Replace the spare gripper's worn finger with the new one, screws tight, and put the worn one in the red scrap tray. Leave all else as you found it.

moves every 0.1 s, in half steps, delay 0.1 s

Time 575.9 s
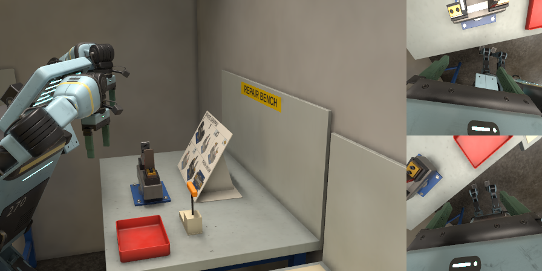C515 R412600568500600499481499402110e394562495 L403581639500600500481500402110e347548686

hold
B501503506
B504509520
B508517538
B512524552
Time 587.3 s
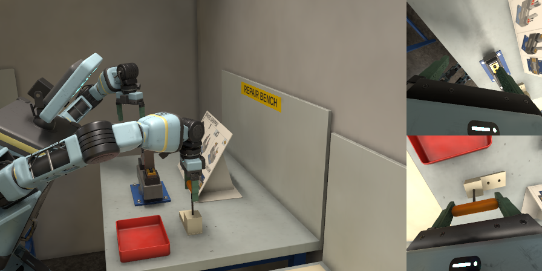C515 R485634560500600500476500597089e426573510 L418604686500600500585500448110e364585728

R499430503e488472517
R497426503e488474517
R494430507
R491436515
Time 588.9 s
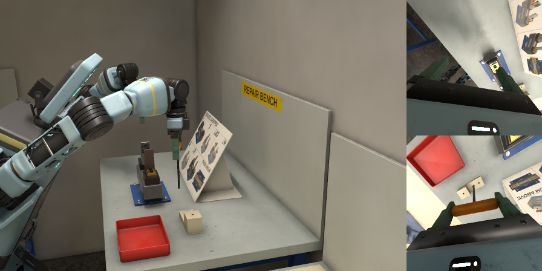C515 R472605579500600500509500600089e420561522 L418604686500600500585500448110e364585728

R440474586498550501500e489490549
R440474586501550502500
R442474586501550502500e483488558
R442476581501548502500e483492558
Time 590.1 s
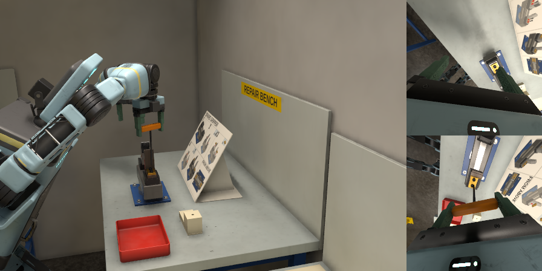C515 R448598615500600500572500569089e413556547 L418604686500600500585500448110e365585728

hold
R495506509
R490512518
R489516518
R493516514e509512505
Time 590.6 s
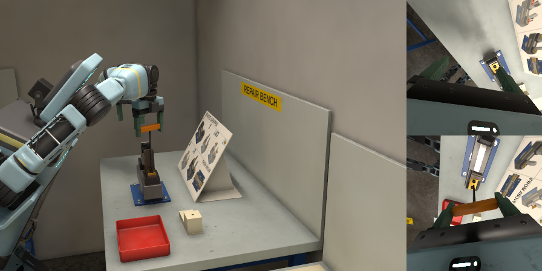C515 R447599617500600500572500569089e413557548 L418604686500600500585500448110e365585728

R496512506e511514499
R500508500e510512498
R502508499
R500508500
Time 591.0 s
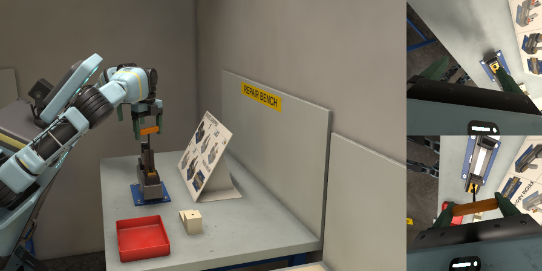C515 R446602618500600500572500569089e415559548 L418604686500600500585500448110e365585728

hold
R500502500
hold
hold
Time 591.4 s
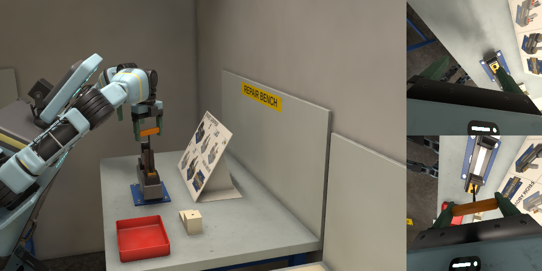C515 R446604618500600500572500569089e416560548 L418604686500600500585500448110e365585728

R498500501500454500500
R498500501500406500500
R498500501500388500500
R500500500500386500500
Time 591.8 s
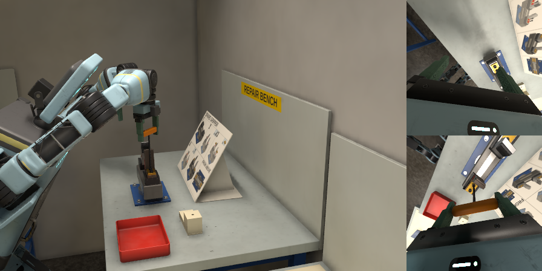C515 R445604619500600500535500594089e417561548 L418604686500600500585500448110e365585728

R499500498502386499500
R499500498502386499500
R499500498502388499500
R500500500500388500500
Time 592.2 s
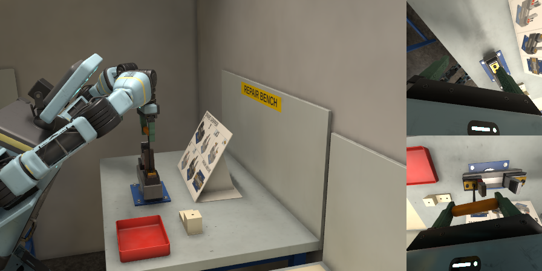C515 R445603618500600500452500588089e420566547 L418604686500600500585500448110e365585728

R500500500502388499500e508512499
R499500498502388499500
R501502497502386499500
R502502499502386499500
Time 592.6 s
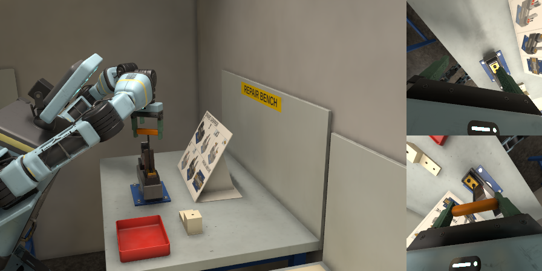C515 R445603618500600500403500523089e422569547 L418604686500600500585500448110e365585728

R502502499502388499500
R502502499502388499500
R502502499502386499500
R503502501500386500500
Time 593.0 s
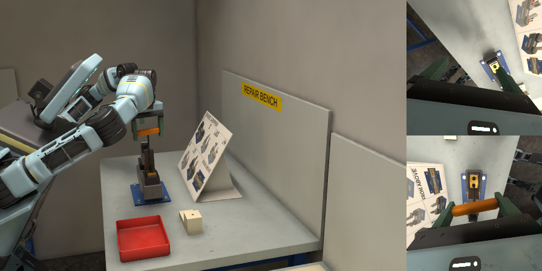C515 R445603618500600500412500452089e424573547 L418604686500600500585500448110e365585728

R503502501500388500500
R502502499502388499500e506510499
R502502499502386499500
R503502501500388500500
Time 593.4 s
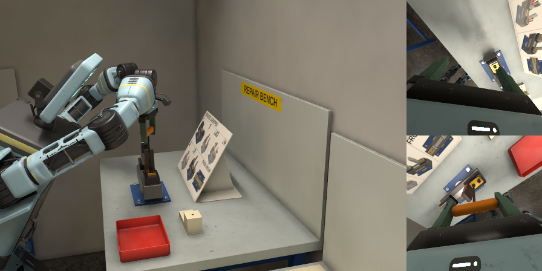C515 R446603617500600500489500401089e425575548 L418604686500600500585500448110e365585728

R501502502500388500500
R501502502500388500500
R501502502500388500500
R501502502500394500500
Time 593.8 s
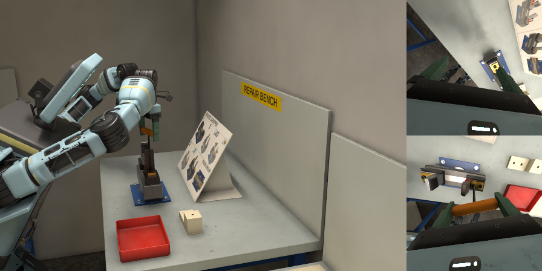C515 R446603618500600500567500426089e426578549 L418604686500600500585500448110e364585728

R500502500500434500500
R500502500500476500500
R499502498500496500500
hold
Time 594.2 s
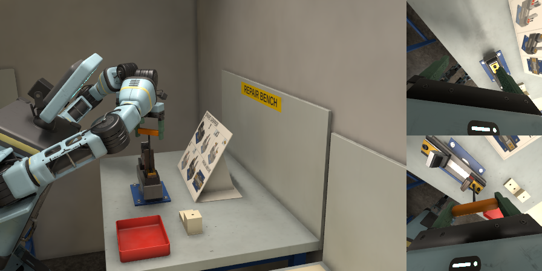C515 R446603618500600500591500459089e426579550 L418604686500600500585500448110e364585728

hold
R500494500498508501500e494488501
R500488500498524501500e490478502
R498488501498560501500e489478501
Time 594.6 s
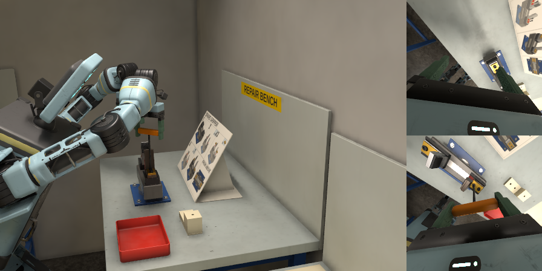C515 R446603618500600500590500457089e426578549 L418604686500600500585500448110e364585728

R498494501500596500500
R499498498500614500500
R499498498500616500500
R497500499501618502500
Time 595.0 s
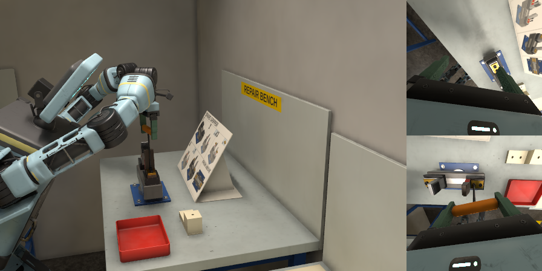C515 R446601618500600500548500412089e425575549 L418604686500600500585500448110e364585728

R497500499501618502500
R498498501499616503500
R498498501498616501500
R498500501500616500500e493484494
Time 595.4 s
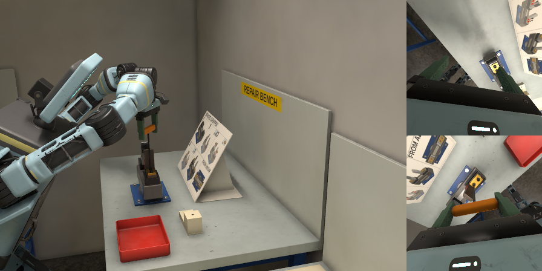C515 R445601618500600500453500412089e424572548 L418604686500600500585500448110e364585728

R498500501500616500500
R498498501501616502500
R499500503501618502500
R501500502498618501500e487480500
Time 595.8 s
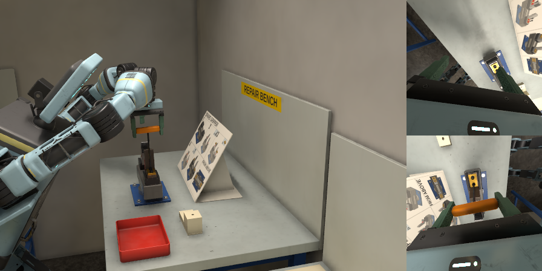C515 R445601618500600500402500480089e422569547 L418604686500600500585500448110e364585728

R500500500498618501500
R501498502500618500500
R501500502500616500500
R501498502501616502500
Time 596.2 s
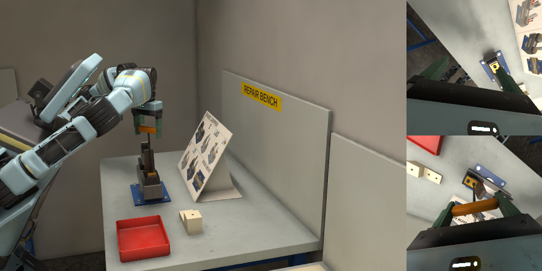C515 R445601618500600500422500563089e420565547 L418604686500600500585500448110e364585728

R501500502501618502500
R503500501498618501500e482478504
R500500500498616501500
R500498500500618500500
